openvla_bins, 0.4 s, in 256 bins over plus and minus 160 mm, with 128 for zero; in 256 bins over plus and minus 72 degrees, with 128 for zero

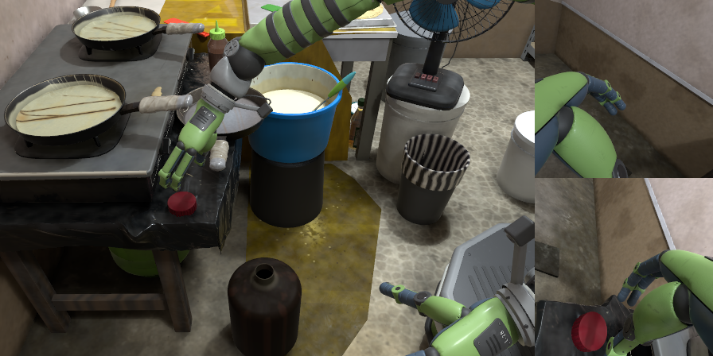R -159 -12 870, -34 63 70, -49 52 -70, 74, tips 15 -4 145, 23 84 144, 6 86 144. L 118 179 516, -70 15 70, 54 -52 65, 118, tips 15 27 141, 23 -110 144, 6 -110 144. Camera 1164, 0 -74 -67

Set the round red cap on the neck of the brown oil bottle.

127 129 128 128 128 127 165 128 128 128 128 128 128 128 128 128 128 128 128 128 128 128 255 128 128 128 128 128 128 128 128 128
